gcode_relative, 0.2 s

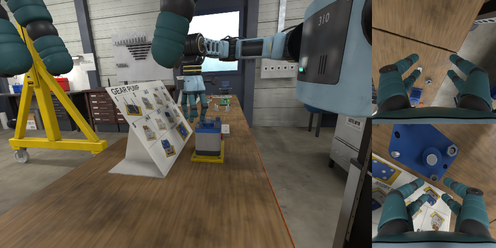R 416 -113 152, 0 0 -100, -52 85 0, 35, tips 18 -26 131, 19 26 131, -19 23 131, -19 -20 130. L 379 376 310, 0 0 -100, -96 -27 0, 57, tips 18 37 131, 19 -36 131, -19 -37 131, -19 37 131. Base. Camera 311 475 294, 21 -94 -27, -98 -21 -5

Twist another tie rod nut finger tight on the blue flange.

T1 G91 G1 X-0.6 Y0.4 Z7.4 A0.0 B0.0 C0.0 S30.8
T2 G91 G1 X0.0 Y0.0 Z0.0 A0.0 B0.0 C0.0 S58.2
